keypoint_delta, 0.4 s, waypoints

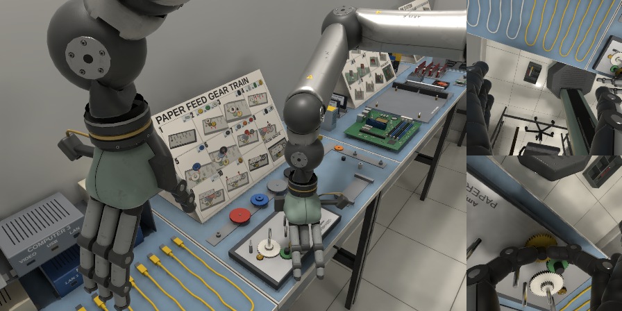R 120 595 524, 0 99 -13, 3 -13 -99, 8, tips 0 -16 128, 23 91 138, 0 10 130, -23 91 138. L -115 305 286, 0 100 0, 49 0 87, 126, tips 0 76 145, 23 -74 147, 0 -74 147, -23 -74 147. Base. Camera 1426, -3 55 84, 100 5 0

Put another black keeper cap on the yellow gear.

R499499500500502510501500490t500494500i500500500m500504500r500499500 L500500500500500500500500500 B500500500
